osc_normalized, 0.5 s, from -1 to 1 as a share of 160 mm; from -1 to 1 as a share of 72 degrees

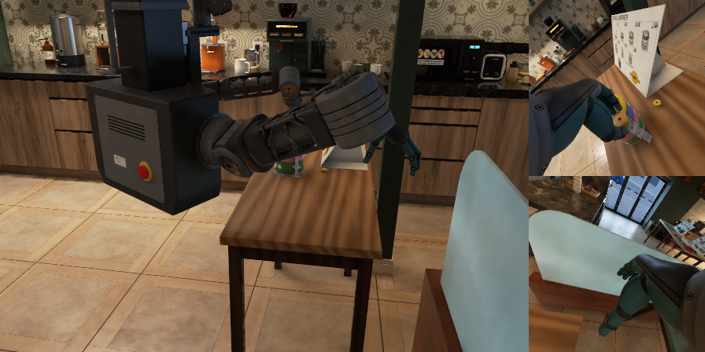R 362 -445 1053, 13 5 -99, 26 -96 -1, 96, tips 15 -12 123, 21 106 124, 4 106 125, -13 107 122. L 670 66 980, 0 0 -100, -90 -43 0, 32, tips 15 -23 124, 24 -70 125, 6 -71 125, -10 -41 65. Base. Camera -628 -878 1438, 70 60 -38, 65 -76 0

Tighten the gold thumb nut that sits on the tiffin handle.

[0.000, 0.000, 0.000, 0.000, 0.000, 0.000, -1.00, 0.000, 0.000, 0.000, 0.000, 0.000, 0.000, 0.000, 0.000, 0.000, 0.000, 0.000, 0.000, -0.003, -0.004, -0.038, 0.000, -0.001, -0.013, 0.61, -0.001, -0.025, 0.004, 0.000, 0.025, 0.000, 0.000, 0.017, 0.000, 0.000, 0.001, 0.007, 0.000, 0.000, 0.000]
